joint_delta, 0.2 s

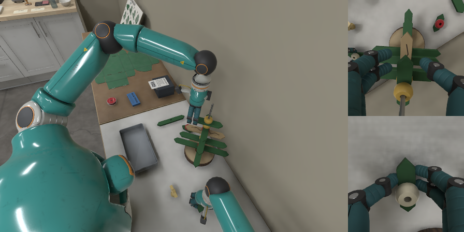R joints 83 64 -88 117 86 -68 -60, 380 -183 869, -3 6 -100, -65 76 6, 20, tips 0 -18 145, 12 19 146, -12 19 146. L joints 127 42 -105 78 -51 81 91, 491 64 1114, -2 -2 -100, 76 64 -3, 39, tips 0 29 145, 12 -28 147, -12 -28 146. Torso joints 486. Base. Camera 181 -255 1646, 35 52 -78, 85 -53 2

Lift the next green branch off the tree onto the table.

R502493483493496511501485t500517493i500486495m500485494 L492479501473500502495499t500498500i500502500m500502500 B500500500
